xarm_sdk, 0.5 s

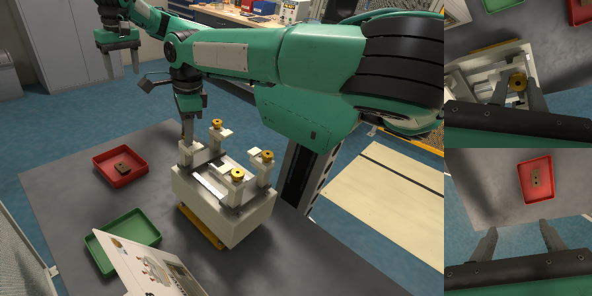R 440 -437 329, 0 0 -100, 100 -4 0, 68. L 441 -135 266, 0 0 -100, -47 -88 0, 29. Base. Camera 772 279 631, -59 -52 -61, -70 71 7
right.set_servo_cartesian([440.0, -437.2, 329.3, -180.0, 0.0, 87.8])
right.set_gripper_position(528)
left.set_servo_cartesian([441.0, -134.5, 266.1, -179.9, -0.2, -28.3])
left.set_gripper_position(224)
base.move(0.0, 0.0, 0.0)

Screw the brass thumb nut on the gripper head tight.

right.set_servo_cartesian([439.6, -437.2, 328.8, -180.0, 0.0, 87.8])
left.set_servo_cartesian([440.0, -135.0, 266.1, -179.9, 0.1, -87.0])
left.set_gripper_position(3)
base.move(0.0, 0.1, 0.0)
